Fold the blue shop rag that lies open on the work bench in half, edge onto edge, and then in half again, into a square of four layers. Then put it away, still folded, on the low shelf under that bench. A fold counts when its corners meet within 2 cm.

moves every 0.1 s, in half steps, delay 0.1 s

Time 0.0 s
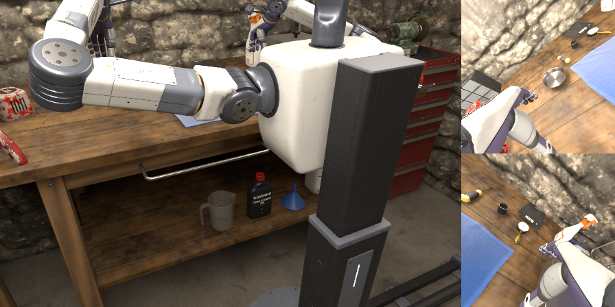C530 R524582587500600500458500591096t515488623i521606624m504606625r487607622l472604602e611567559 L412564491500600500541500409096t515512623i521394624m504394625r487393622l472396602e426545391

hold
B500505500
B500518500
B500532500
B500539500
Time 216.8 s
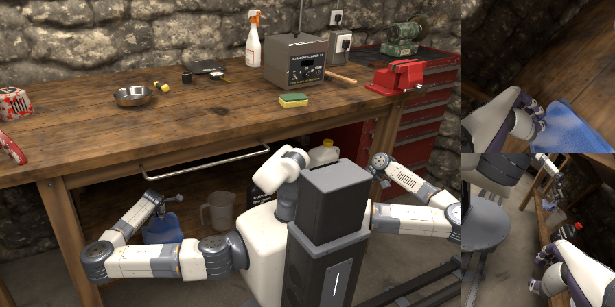C530 R612717514501600501400501509031t515524625i521570626m504569625r487570621l472572609e667675441 L419742533498599512519512403000t516465624i523450625m504453626r487453622l472451610e400694424

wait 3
L498506509487500497500
L498514517476502496500
L498520525481502497500
L499524527494500500500
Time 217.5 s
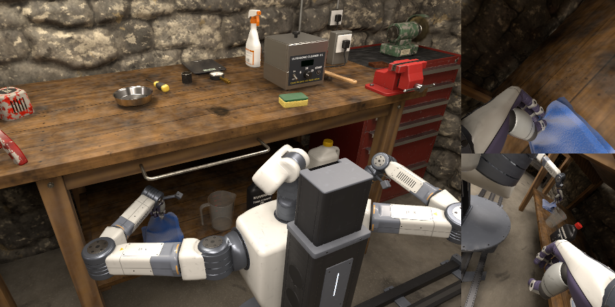C530 R612717514501600501400501509031t515524625i521570626m504569625r487570621l472572609e667675441 L419744535499600504519504402000t516465624i523450625m504453626r487453622l472451610e400694429

L497528528504500501500
L497534528
L498534525507500502500
L500534523509500502500
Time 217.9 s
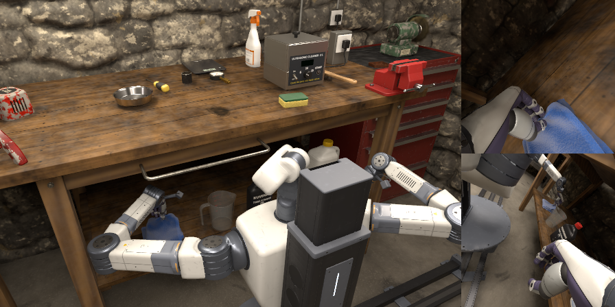C530 R612717514501600501400501508031t515524625i521570626m504569625r487570621l472572609e667675441 L419750540500600503518503402000t516465624i523450625m504453626r487453622l472451610e401697435

L501532518509500502500
L499532513506500500500
L500526506
L501520504m501506497
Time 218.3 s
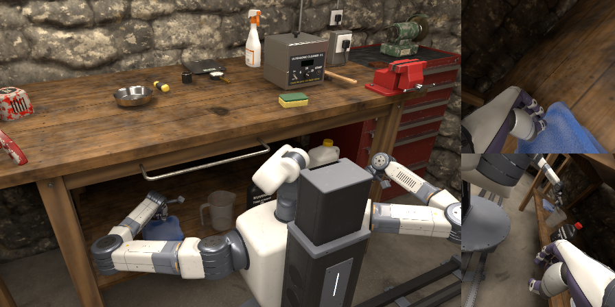C530 R612717514501600501400501508031t515524625i521570626m504569625r487570621l472572609e667675441 L419756544499600508518508402000t516465624i523450626m504453626r487453622l472451610e402701437

Lt500485495i497507497m500501498r500497500l499497500
L503504503t499493498i498499499m500494499r500493500l499492500
Lt499503500i499488501m500491498r500488500l500487500
L501500504t499501501i499491500m500489500r500493500l500492500
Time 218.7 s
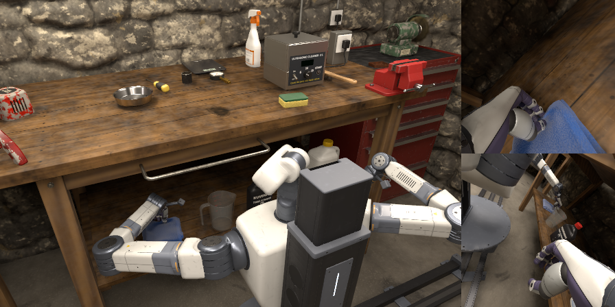C530 R612717514501600501400501508031t515524625i521570626m504569625r487570621l472572609e667675441 L419759545499600508518508402000t516465624i522448626m504450625r487450622l472448609e403702437

L499500498t500508501i499487499m500485500r500492500l501490500
L500500494t500507501i499494499m500491501r500492500
Lt500511500i500494499m500493500r500491500l501492500
L501502502t500511500i500496500m500496500r500492500l500494500
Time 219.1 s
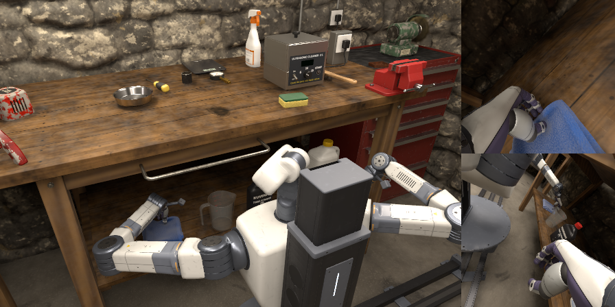C530 R612717514501600501400501509031t515524625i521570626m504569625r487570621l472572609e667675441 L419759545499600508518508402019t515469624i521435625m504435625r487439621l472435610e402702437

L500502506t500511500i500496500m500496500r500494500l500494500
L498500507t500508500r500496500
L498500507
L498500507e500492508
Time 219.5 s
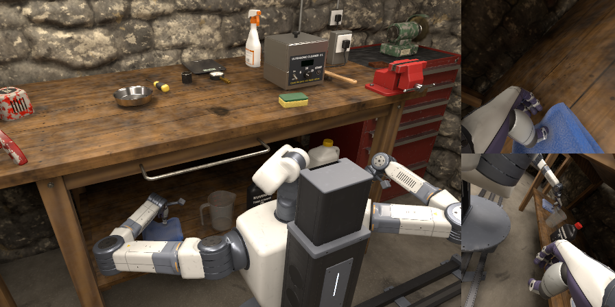C530 R612717514501600501400501509031t515524625i521570626m504569625r487570621l472572609e667675441 L419759546499600508518508402033t515479624i521431625m504431625r487430622l473428610e403702438

L500500506t500501500
L500498506t500499500
L499488504t500498500
L499474502t500497500
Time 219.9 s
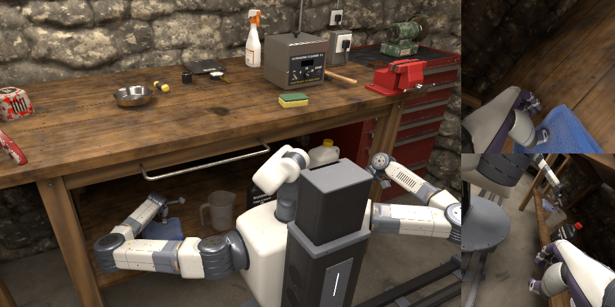C530 R612717514501600501400501509031t515524625i521570626m504569625r487570621l472572609e667675441 L419759547499600508518508402036t515482624i521431625m504430625r487430622l473427610e403701439

L498458499t500496500
L493450498
L485450498t500497500
L474456497498500501500
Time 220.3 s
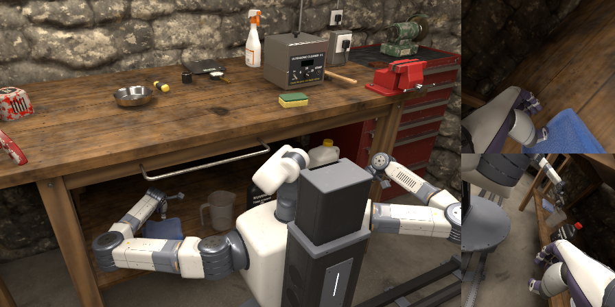C530 R612717514501600501400501509031t515524625i521570626m504569625r487570621l472572609e667675441 L418751547499600508518508402032t515478624i521431625m504430625r487430622l473427610e402698439

L461470494496500499500
L452486492496500499500
L452496492496500499500
L459498492496500499500
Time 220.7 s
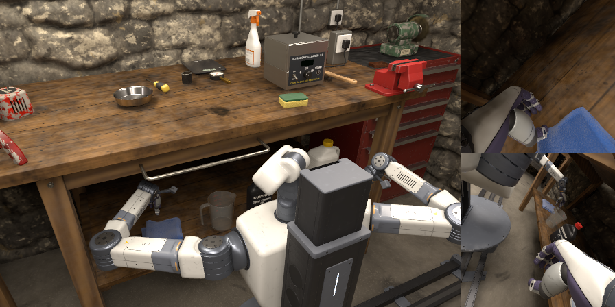C530 R612717514501600501400501508031t515524625i521570626m504569625r487570621l472572609e667675441 L411745546499600506518506402031t515476624i521431625m504430625r487430622l473427610e401696437

L469500494
L476500496498500501500
hold
hold
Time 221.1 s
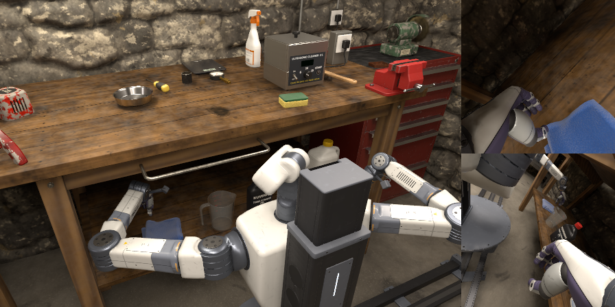C530 R612717514501600501400501508031t515524625i521570626m504569625r487570621l472572609e667675441 L404745544500600504518504402031t515476624i521431625m504430625r487430622l473427610e401695436

hold
hold
L500502500501506502500t500502500i500498500m500498500r500498500l500498500
L498502499502514501500
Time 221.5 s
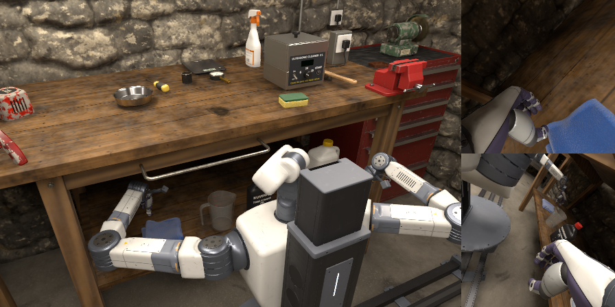C530 R612717514501600501400501509031t515524625i521570626m504569625r487570621l472572609e667675441 L403744544499600504518504402031t515476624i521431625m504430625r487430622l473427610e401695436

L497504497502520501500
L497504497505524503500e498498494
L498504499505526503500
L495502497505528503500
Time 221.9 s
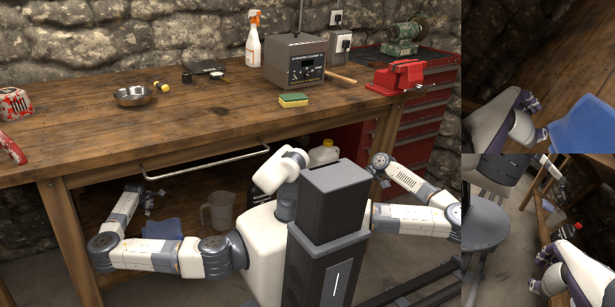C530 R612717514501600501400501508031t515524625i521570626m504569625r487570621l472572609e667675441 L403745544498600506502506400034t515478624i521429625m504428625r487428622l473426610e401696435

L495504497505530503500
L497504497507532504500
L497504497507534504500
L497504495505534505500
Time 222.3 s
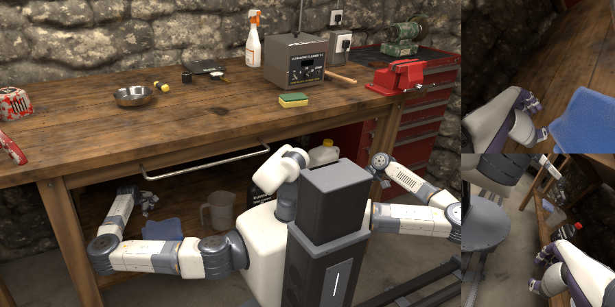C530 R612717514501600501400501508031t515524625i521570626m504569625r487570621l472572609e667675441 L402746544498599511480510403034t515478624i521429625m504428625r487428622l473426610e401697434

L497504497505536505500
L497504497507536504500
L497504497507536504500
L497504497505538505500
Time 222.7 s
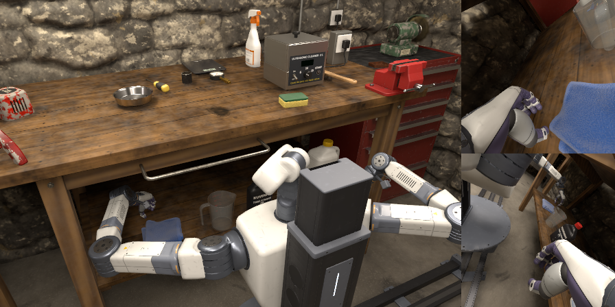C530 R612717514501600501400501509031t515524625i521570626m504569625r487570621l472572609e667675441 L402747543498599516456513411034t515478624i521429625m504428625r487428622l473426610e402700434

L498504499505538505500
L495504497505536505500e506504521
L497504497505536505500
L495504497505536505500
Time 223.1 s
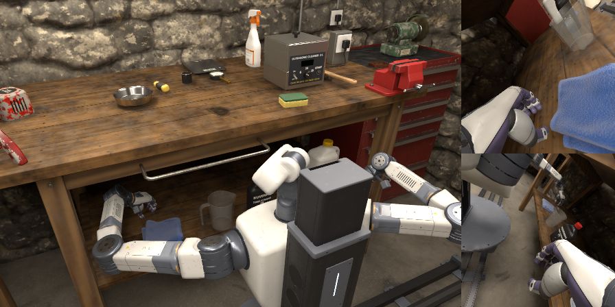C530 R612717514501600501400501509031t515524625i521570626m504569625r487570621l472572609e667675441 L401747542500598520433515427034t515478624i521429625m504428625r487428622l473426610e403702438

L497506497505534505500
L495504497505532505500
L497504497505532505500
L496502499505530503500
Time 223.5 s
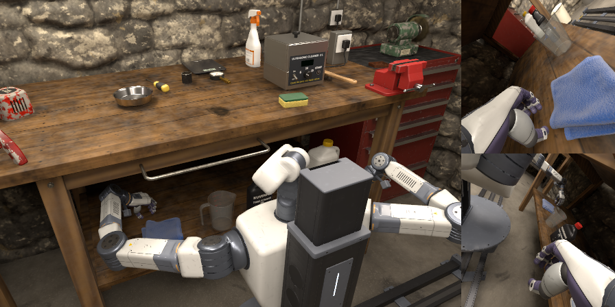C530 R612717514501600501400501508031t515524625i521570626m504569625r487570621l472572609e667675441 L400748542502597524417515446034t515478624i521429625m504428625r487428622l473426610e404703444

L498504499505526503500
L498504499503524503500
L497502497503522503500
L498504499502518501500
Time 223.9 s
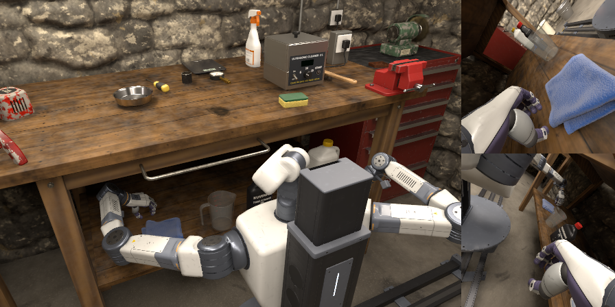C530 R612717514501600501400501508031t515524625i521570626m504569625r487570621l472572609e667675441 L400749542505596527408515464034t515478624i521429625m504428625r487428622l473426610e406704449

L498522501502510501500
L501542502
L500550500
L499546498e503512505
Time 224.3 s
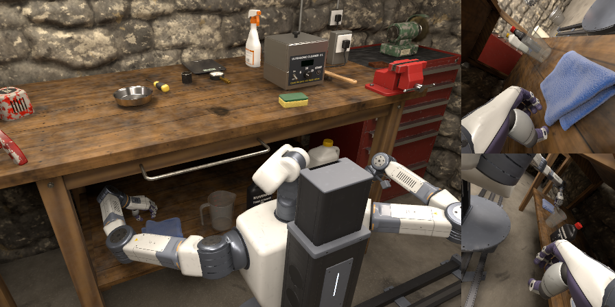C530 R612717514501600501400501508031t515524625i521570626m504569625r487570621l472572609e667675441 L400755542506596528406515470034t515478624i521429625m504428625r487428622l473426610e408706453

L500534500
L500524500
L500514500
hold
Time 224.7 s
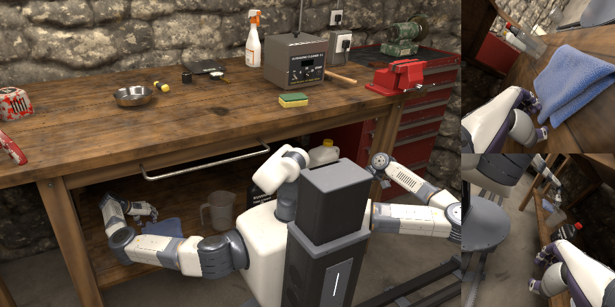C530 R612717514501600501400501509031t515524625i521570626m504569625r487570621l472572609e667675441 L400761541506596528406515470034t515478624i521429625m504428625r487428622l473426610e409708454

L500502500
hold
L500500500499500498500
L499496498502500485500t500500501i501499501
L498492494507502473500
L499494490506502478500
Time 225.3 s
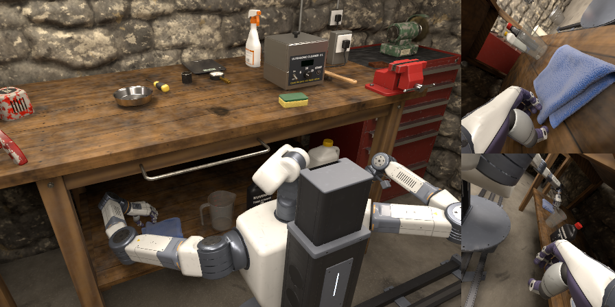C530 R612717514501600501400501509031t515524625i521570626m504569625r487570621l472572609e667675441 L400761541510595528406518470035t515478624i521428625m504428625r487428622l473426610e410708455

L501496487504500491500i500501500
L502502491498500507500
L501508496496500516500t500498499i499502499r500504500l500504500
L502508501497500511500t500493499i499504499m500501500r500507500l500507500
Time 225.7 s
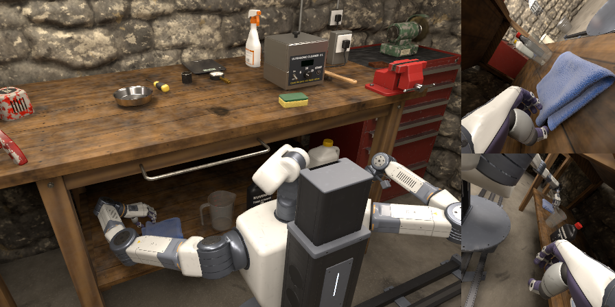C530 R612717514501600501400501508031t515524625i521570626m504569625r487570621l472572609e667675441 L400760539517594530408526471035t515478625i521428626m504428625r487428622l473426610e410710454

Lt500489498i500506499m500502500r500506500
L502502501499500498500t501485496i500508498m500504499
L502502501501500496500t501485496i500509498m500504499r500502500l500502500
L504500501502500493500m500504499r500502500l500502500
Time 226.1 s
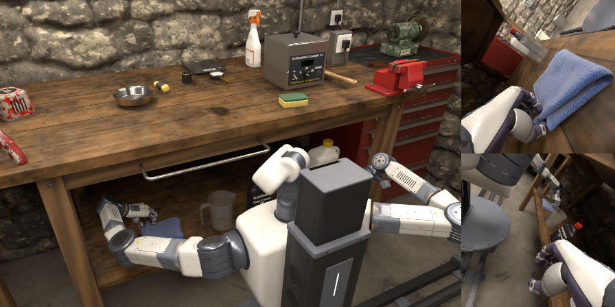C530 R612717514501600501400501508031t515524625i521570626m504569625r487570621l472572609e667675441 L400761539513595529407522471020t515467623i521434625m504430625r487434622l473432610e409710453

L504500501502500491500t501494498i500505499m500503499r500502500
L505500503502500493500t501496499i500504500m500503500r500502500l500502500
L505500503503500495500t501496499i500504500m500503500r500502500l500503500
L507498502t500495499i500505499m500503500r500503500
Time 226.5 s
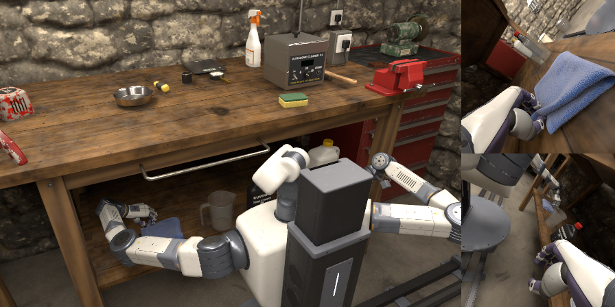C530 R612717514501600501400501508031t515524625i521570626m504569625r487570621l472572609e667675441 L401761540518594530408527471006t516458620i521440623m504435624r487437622l473434610e410711454

L507498502t501493498i500506498m500503499r500503500l500503500
L507498502499500502500m500503500r500503500
L504498501497500505500t501492497i499507498l500502500
L504498501496500509500m500502500
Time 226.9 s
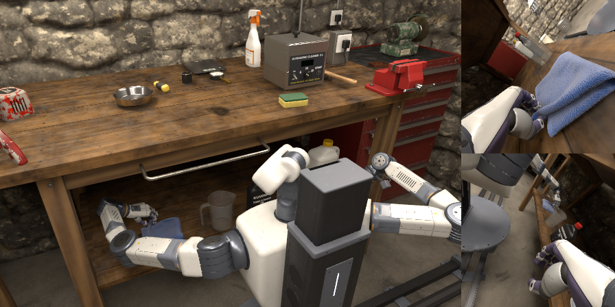C530 R612717514501600501400501508031t515524625i521570626m504569625r487570621l472572609e667675441 L403761540518593531408528471003t516458621i521440624m504438623r487440622l472438610e410711453

L504498501496500509500r500501500l500502500
L504498501t501491497i500508498m500502499r500501500
L502498501501500502500
Lr500501500
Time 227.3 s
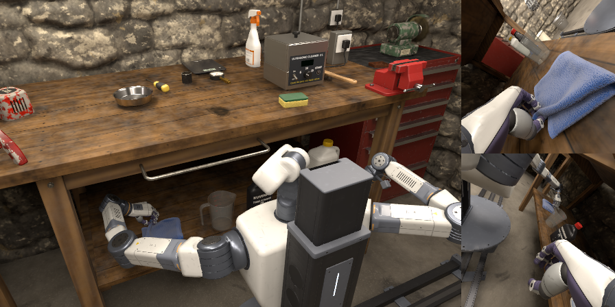C530 R612717514501600501400501509031t515524625i521570626m504569625r487570621l472572609e667675441 L404760540513595529407522471002t516458621i520441624m504440624r487441622l472440610e409710452

Lt501490497i500509498m500502500r500502500l500501500
Lt501490496
L500494500499500504500i499509497m500503500l500501500
L498484501496500507500t501488495i499510496m500504499r500502500l500502500
L493474498491494513500
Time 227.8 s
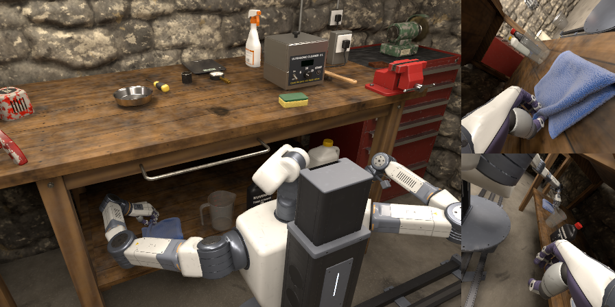C530 R612717514501600501400501508031t515524625i521570626m504569625r487570621l472572609e667675441 L404760540512595529407521470002t517458622i521441625m504440624r487443622l472441610e409710451

L486472495487488514500i500510497
L480472495486484516500e486466487
L476478494482480517500
L473484491480474518500l500501500
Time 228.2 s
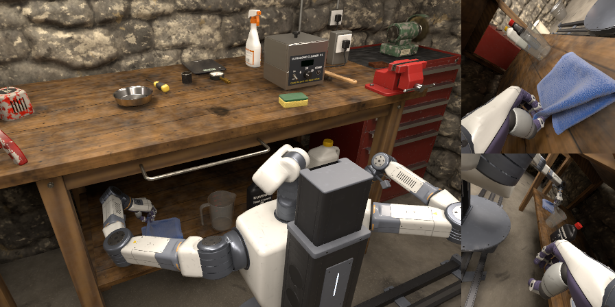C530 R612717514501600501400501508031t515524625i521570626m504569625r487570621l472572609e667675441 L401755540501598521408509463001t516458622i521441625m504442624r487445622l472443610e407705449

L471492491481472515500t501487495m500503499
L470498489481474513500
L470502489480474511500i499510497
L475504490484476510500t501486495r500501500
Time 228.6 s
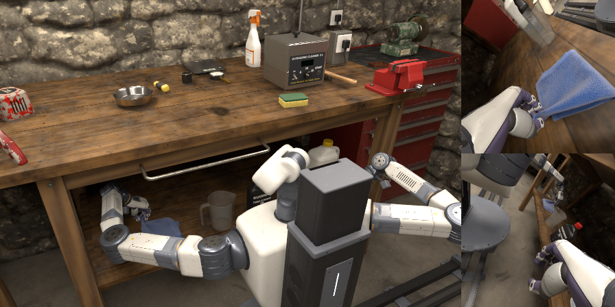C530 R612717514501600501400501509031t515524625i521570626m504569625r487570621l472572609e667675441 L394753537487599506416492446001t516458622i522442625m504442624r487445622l472444610e405700448

L479506491488480509500
L483506492489486507500i499510496m500503499l500501500
L489504497492492502500t501485494i499511496m500504499r500501500
L496504499
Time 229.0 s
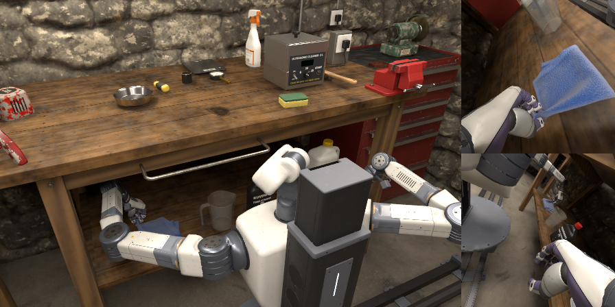C530 R612717514501600501400501508031t515524625i521570626m504569625r487570621l472572609e667675441 L389754534481598494426481435001t516458623i521442625m504442624r487446622l472444610e405698449

L499502498498500501500
hold
hold
L491502496500496500500
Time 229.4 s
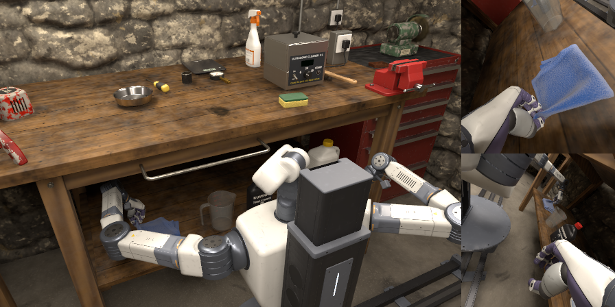C530 R612717514501600501400501508031t515524625i521570626m504569625r487570621l472572609e667675441 L388754534481598492427480435001t516458623i521442625m503443624r487447622l472445610e405698449

L485504491500492500500
L482508488501490498500
L485514490503490497500
L487518491505492495500
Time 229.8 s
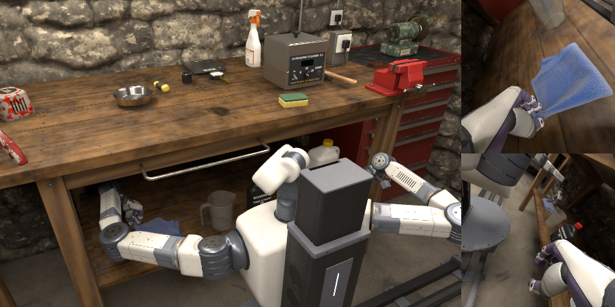C530 R612717514501600501400501508031t515524625i521570626m504569625r487570621l472572609e667675441 L386755533481598491430480432001t515458623i521442625m503443624r487447622l472445610e405698448

L490518494507494494500
L495514497505498495500
L498510499503500497500
Lt501491496i499508497m501502499r500498500l500498500
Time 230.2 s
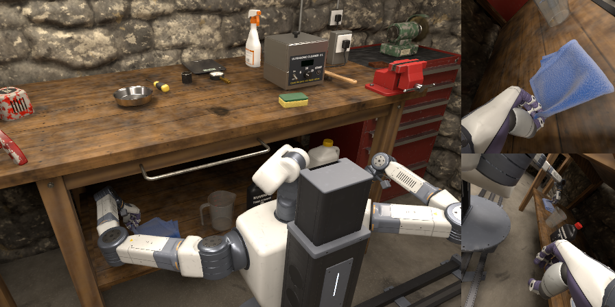C530 R612717514501600501400501508031t515524625i521570626m504569625r487570621l472572609e667675441 L384759531486599494432486428001t515458623i521442625m503443624r487447622l472445610e404701446

L499502498t500501500i500502499m501499500r500494500l500494500
Lt500509502i500497500m500496501r500492500
Lt500510502m500496501l500494500
Lt500509501i500497500
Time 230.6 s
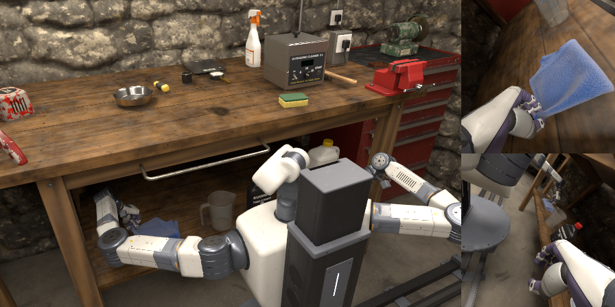C530 R612717514501600501400501509031t515524625i521570626m504569625r487570621l472572609e667675441 L384759531486599495432487428005t515461623i521441625m504441625r487442621l472440610e404701445

Lt500504500m500499500
Lt500501500
L500500500t500502500i500497500m500497500r500497500l500496500
L498500499
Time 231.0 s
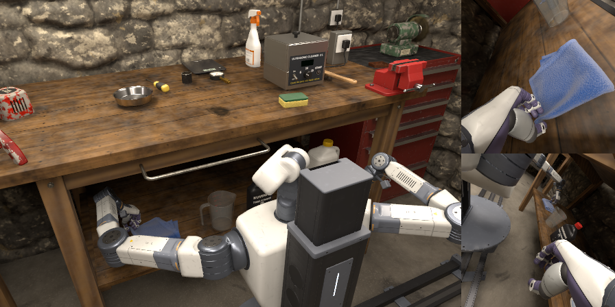C530 R612717514501600501400501509031t515524625i521570626m504569625r487570621l472572609e667675441 L384759531486599495432486428016t515469624i521438625m504438625r487438622l472436610e404701445

L495500497t500505500i500495500m500495500r500494500l500494500
L495500495
L497500495t500504500i500495500m500496500r500495500l500496500
L497500495m500497500
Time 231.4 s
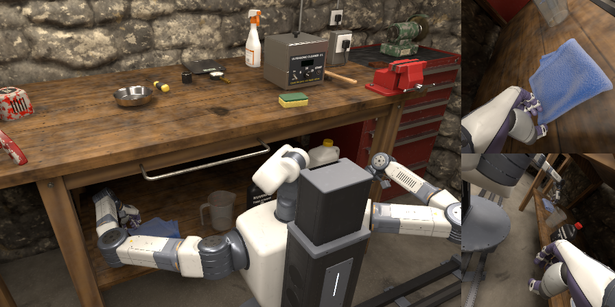C530 R612717514501600501400501508031t515524625i521570626m504569625r487570621l472572609e667675441 L383759530486599495432486428025t515474624i521433625m504433625r487432622l472430610e404701445

L495500495t500502500
L495500495
L495498497
L497484497
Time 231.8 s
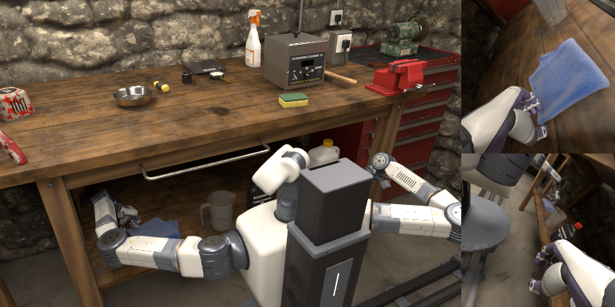C530 R612717514501600501400501508031t515524625i521570626m504569625r487570621l472572609e667675441 L382759530486599495432486428030t515475624i521430625m504431625r487430622l472429610e404701444

L500464500e497480495
L507446502e495472495
L516438506e495472495
L535452514499506498500e499480502
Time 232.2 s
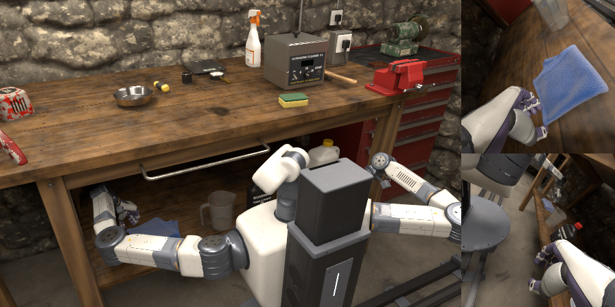C530 R612717514501600501400501508031t515524625i521570626m504569625r487570621l472572609e667675441 L383751530486599495432486428030t515476624i521430625m504431625r487430622l472429610e403698444

L553470519501514496500t500499500r500501500l500501500
L566486524501518496500t500495499i500502500m500501500
L568496523501520496500t500499500
L568500523498522494500t500496500r500501500
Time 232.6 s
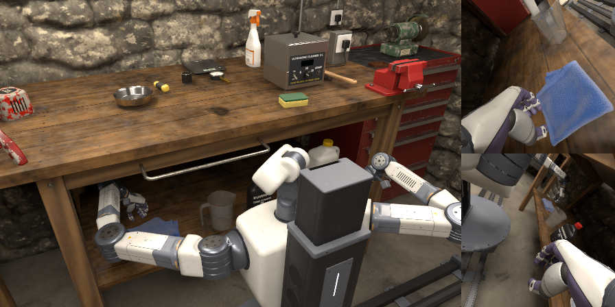C530 R612717514501600501400501508031t515524625i521570626m504569625r487570621l472572609e667675441 L394745534488599497425488435027t515473624i521431625m504431625r487431622l472429610e403695445

L566504524498522494500t500501500m500501500
L567506526499522496500t500501500
L566506524499522496500
L566506524498522494500e515502531
